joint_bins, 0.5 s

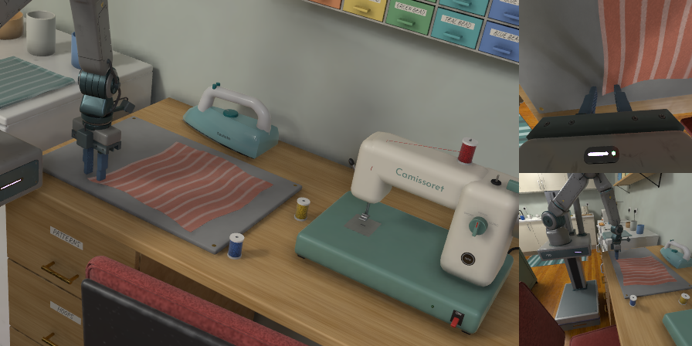R joints -70 45 13 120 -31 18 23, 127 415 33, 0 -1 -100, 100 -7 0, 31. Torso joints 549. Camera 1137 -716 885, -41 78 -47, 84 52 13

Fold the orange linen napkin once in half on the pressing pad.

124 134 123 126 125 121 129 72 128
